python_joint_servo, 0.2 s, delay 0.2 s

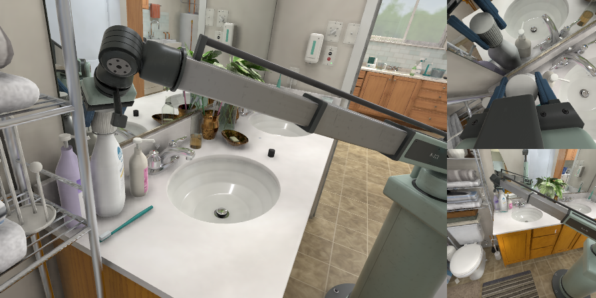R joints 0 105 306 306 -37 -88 63, 1176 -134 244, 24 -60 -76, -93 -38 0, 56. Camera 1122 524 480, -33 -84 -43, -94 32 11
arm.servo_j([0.003, 1.832, 0.306, 0.306, -0.641, -1.532, 1.107])
arm.gripper.move(0.056)

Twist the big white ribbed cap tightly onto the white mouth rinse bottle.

arm.servo_j([-0.002, 1.830, 0.311, 0.311, -0.666, -1.589, 1.198])
arm.gripper.move(0.067)
